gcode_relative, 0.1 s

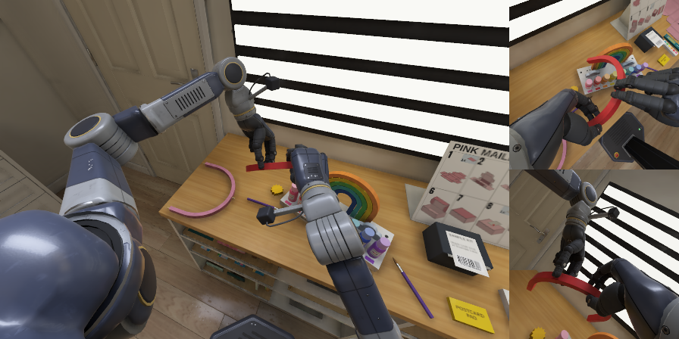R 476 85 298, 64 30 -71, 64 30 71, 14, tips 14 33 124, 23 62 125, 5 62 125, -10 43 56, -22 42 51. L 467 161 281, -65 -31 -70, -76 32 56, 9, tips 15 -36 124, 24 -60 125, 6 -61 125, -10 -41 57, -22 -42 51. Base. Camera 108 33 653, 64 28 -72, 40 -92 0

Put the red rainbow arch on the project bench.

T1 G91 G1 X-0.5 Y-0.3 Z0.3 A0.0 B0.0 C0.0 S17.8
T1 M100 (thumb) 0.1 -1.7 0.1
T1 M100 (index) 0.1 1.4 0.1
T1 M100 (middle) 0.0 1.4 0.1
T2 G91 G1 X0.0 Y0.0 Z0.0 A0.0 B0.0 C0.0 S0.0
